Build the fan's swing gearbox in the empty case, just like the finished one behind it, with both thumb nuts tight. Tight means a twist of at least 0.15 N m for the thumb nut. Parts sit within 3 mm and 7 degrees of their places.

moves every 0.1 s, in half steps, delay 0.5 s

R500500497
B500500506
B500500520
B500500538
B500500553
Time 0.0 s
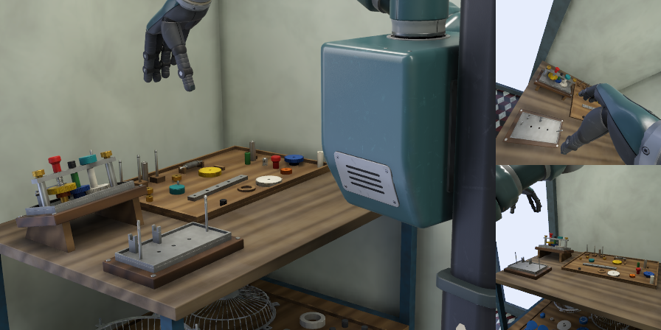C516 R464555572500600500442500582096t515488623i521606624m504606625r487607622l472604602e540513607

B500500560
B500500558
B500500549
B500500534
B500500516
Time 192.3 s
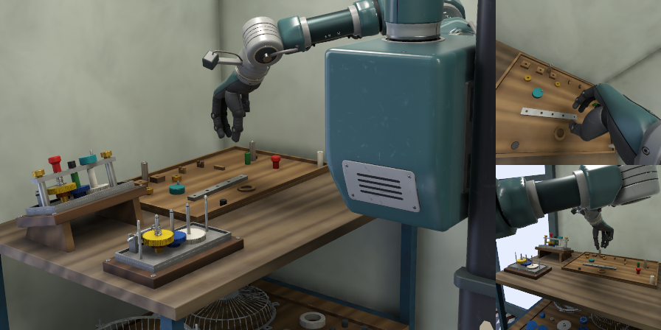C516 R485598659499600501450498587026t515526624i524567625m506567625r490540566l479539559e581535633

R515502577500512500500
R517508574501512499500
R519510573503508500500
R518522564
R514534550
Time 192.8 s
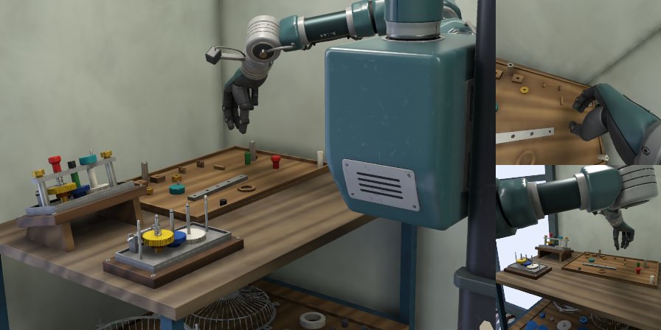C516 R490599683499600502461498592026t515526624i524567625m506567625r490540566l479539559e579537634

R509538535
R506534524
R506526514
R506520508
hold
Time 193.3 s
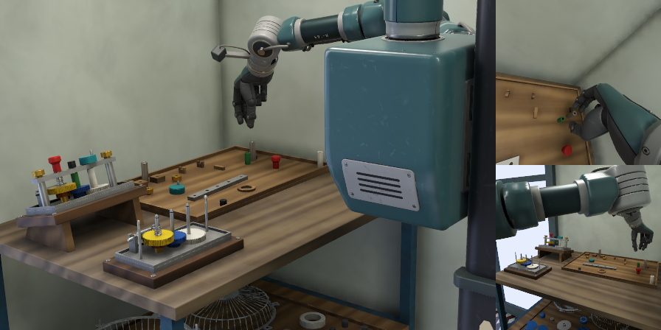C516 R494602703500600502469498595026t515526624i524567625m506567625r490540566l479539559e573540635

R500502497
hold
R501498496
hold
hold
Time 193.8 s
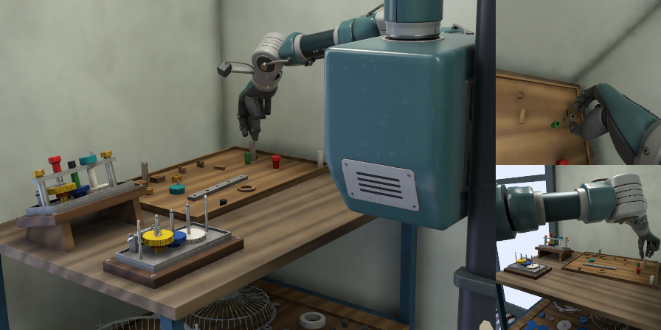C516 R496611711500600502469498595026t515526624i524567625m506567625r490540566l479539559e569546635

hold
hold
hold
R501496496
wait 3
R501500496
R501504496
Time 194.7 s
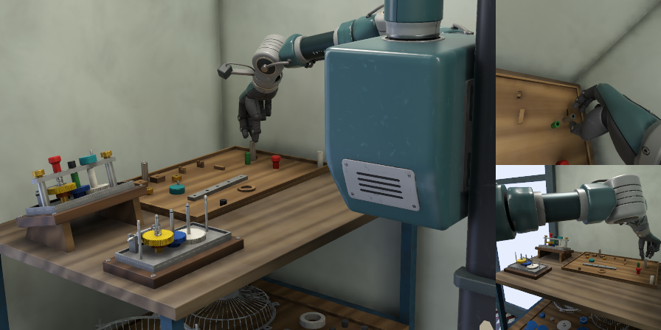C516 R496612711500600502469498595026t515526624i524567625m506567625r490540566l479539559e569546635

R500508497
R500510497
R500510497
R501510496
R501508496
R502508494
R503506497
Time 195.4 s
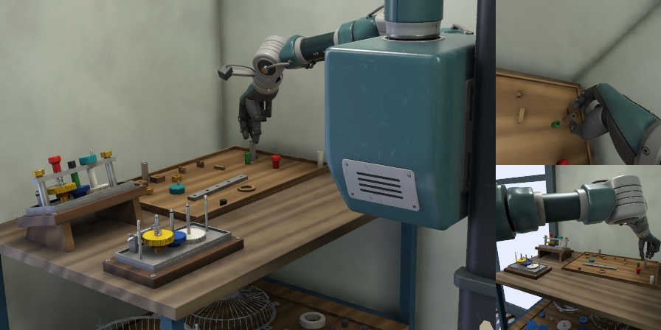C516 R496613711500600502469498595026t515526624i524567625m506567625r490540566l479539559e569546635

R503502497
hold
hold
R500500497t500501500i500498500m500498500
R500502497t500504500i500495500m500496500
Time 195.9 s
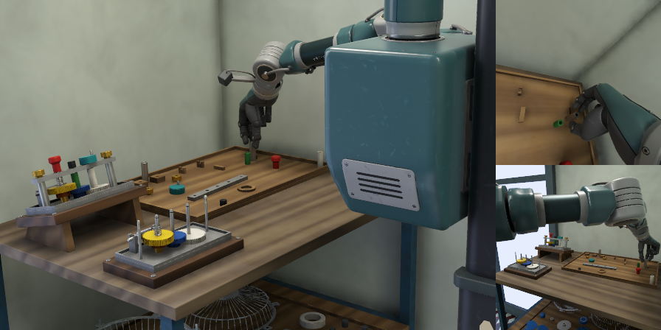C516 R496616710500600502469498595026t515526624i524567625m506567625r490540566l479539559e569547635

Rm500495500
R500498497t500504500i500495500m500495500
Rt500503500i500495500m500495500
Rt500503500i500495500m500495500
Rt500503500i500495500m500495500
Rt500503500i500494500m500495500
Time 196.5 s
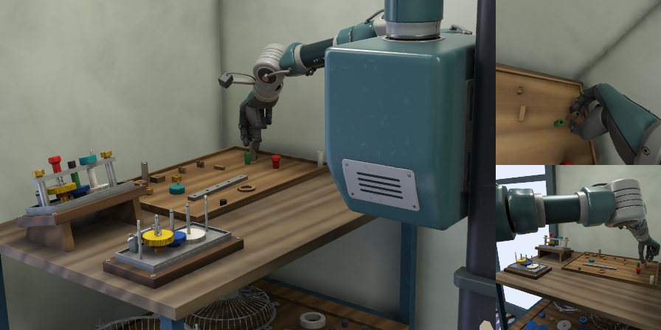C516 R497617711500600502469498595023t515527624i524565625m506566625r490540566l479539559e568548635

Rt500503500i500494500m500495500
Rt500499500i500494500m500497500
Rt500504499i499499499m500499499
Rt501508498i498498498m500498498r500500497l500500498
Ri499500498
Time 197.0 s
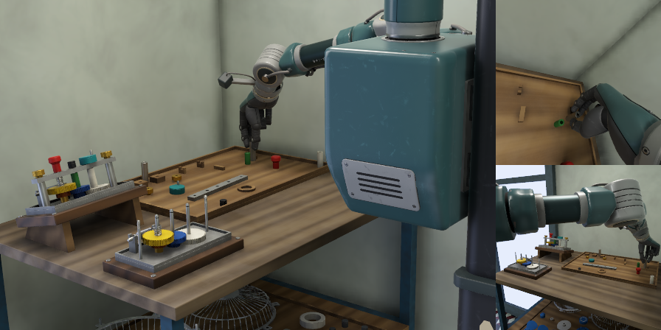C516 R496617711500600502469498595010t515533624i524558626m506558625r490540566l479539559e568548635

Rt501509498i499496499m500496499r500500497l501500497
R501496496r500500497
R501490496t500507498r500500497l501501498
R500480497i499495498r500500497l500500498
R500468497
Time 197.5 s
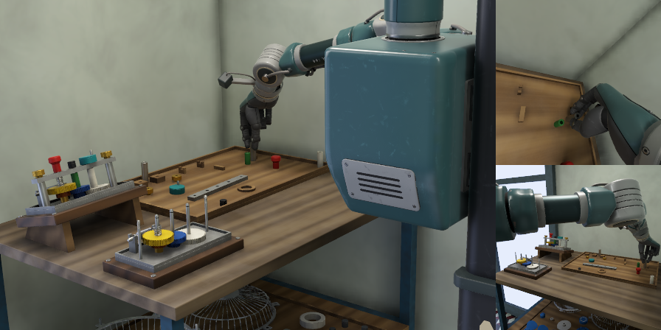C516 R496617711500600502469498595006t515533624i524554626m506555625r490540565l479539559e568548635

R500460497r500501498l500500498
R501450496e500478497
R501442490
R497442468500494500500r499501499l500501499
R492452445499490499500
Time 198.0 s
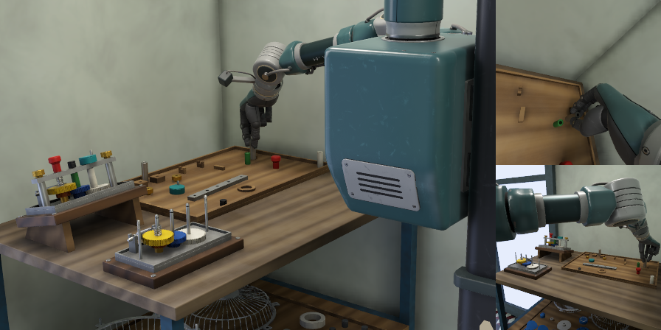C516 R496615711500600502469498595005t515535624i524554626m506555626r490540561l479540555e568547635

R490468427499486499500
R485484414499484499500
R483490408499484499500
R482490406499482499500
R483490408499482499500
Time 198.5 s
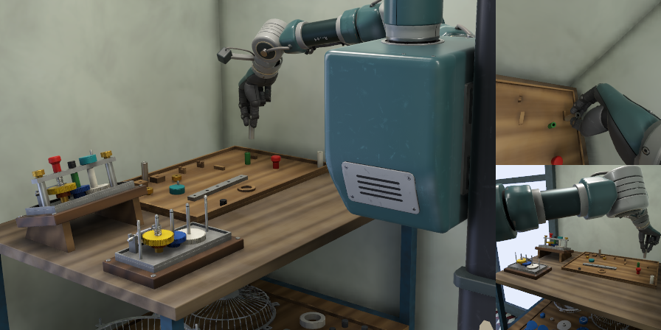C516 R496602708499600502467497594005t515535624i524554626m506555626r490541559l479540553e572541634

R485488409497484497500e515488498
R485490409496484499500
R485492409497482500500
R485492409499482499500
R484490406499484499500
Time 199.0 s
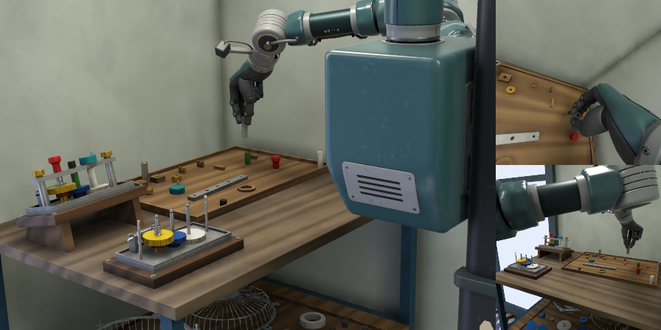C516 R492597686500600502454498589005t515535624i524554626m506555626r490541558l478541553e581537633

R483492405497484497500e493488496
R483490408497482497500
R485488409499482499500
R486488410499484499500
R486492410499484499500
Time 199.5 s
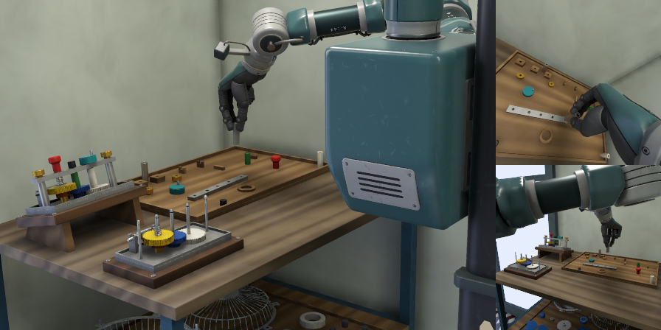C516 R488594662501600501440500580005t515535624i524554626m506555626r490541558l478541553e585535633

R485492409499484499500t501507498i499497499m499495497r500501499l500501499e477482499
R484492406499482499500
R483490405499482499500
R482490406497484497500
R483492408497484497500i499496499m500497499e458480493
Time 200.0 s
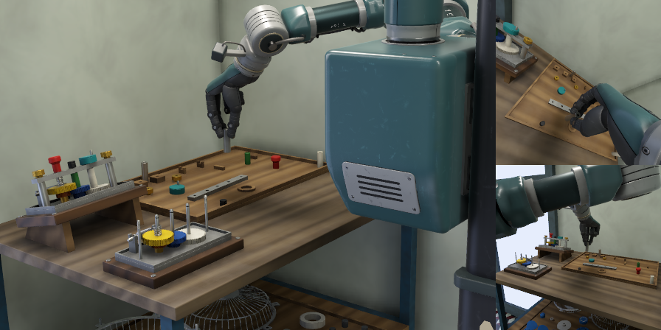C516 R483592637502600500429502570005t515535624i524554626m506555626r490541558l478541553e582532632

R487496406497484500500
R490500406497484500500
R491502414499490499500
R490502427500496500500
R492504442e458484487
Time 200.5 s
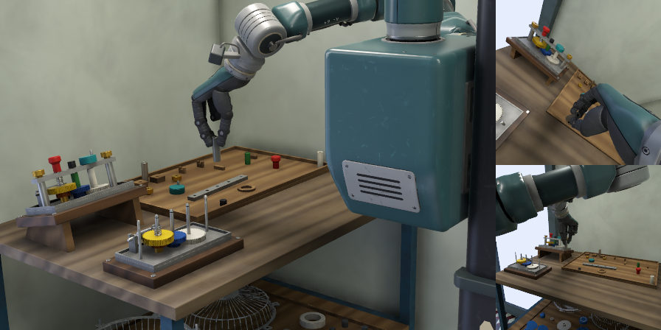C516 R479590613504600499418504558005t516535624i524554626m506554625r490542557l478542552e573527631

R496508454
R498514469
R499516483
R499510492
hold
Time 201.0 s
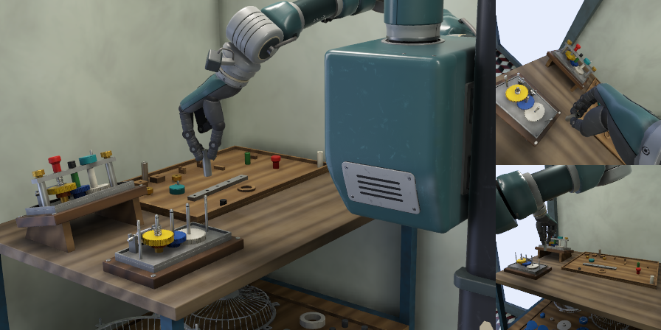C516 R475590590505600498413505549005t516535624i524554626m506555625r490542557l478542552e560523629

hold
hold
hold
hold
R500502500
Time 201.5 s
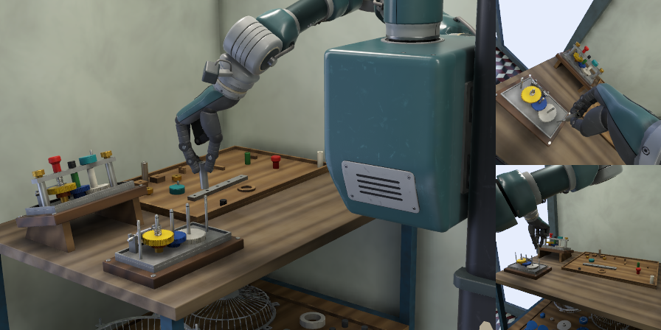C516 R475593583504600498413505549005t516535624i524554626m506555625r490542557l478542552e553522627

Rt499507498
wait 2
R501500496
R501502496501500501500
R503504497503500503500
R504506496503500505500
R504506496503500505500
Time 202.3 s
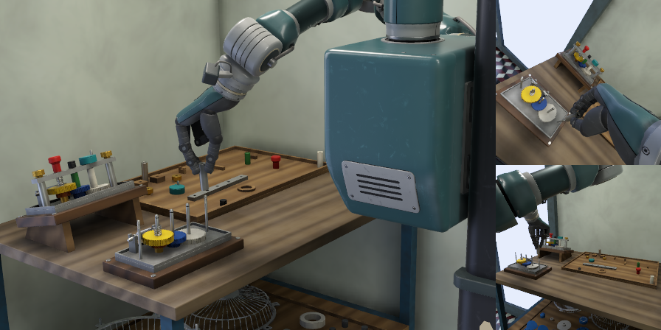C516 R475593583504600498413505549005t515535624i524554626m506555625r490542557l478542552e553522627

R503506497503500505500
R503504497
hold
hold
hold
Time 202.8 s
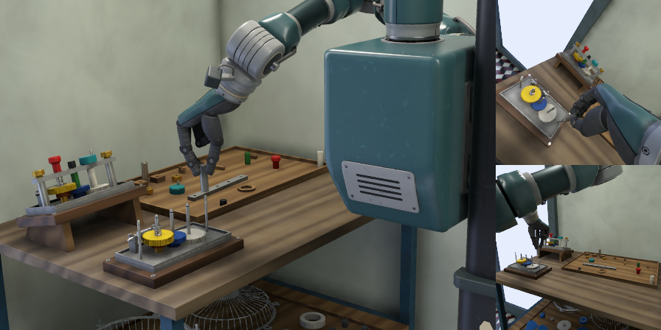C516 R475594583502600499413502549005t515535624i524554626m506555625r490542557l478542552e553523627

R500500497
R500502500
R500504500
R501504499
R500504497
R500504497
R501504496
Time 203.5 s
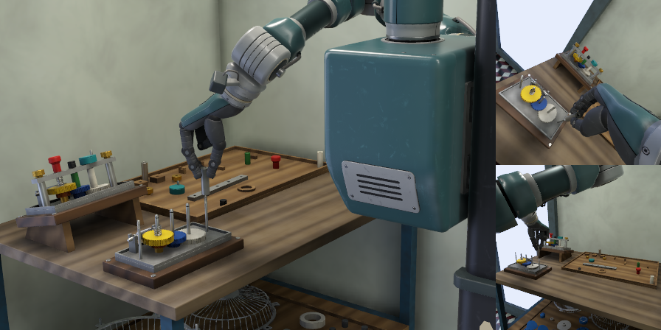C516 R475595583500600501413499549005t515535624i524554626m506555625r490542557l478542552e553523628

R501504496
R501506496
R501508496
R501508496
R500508497
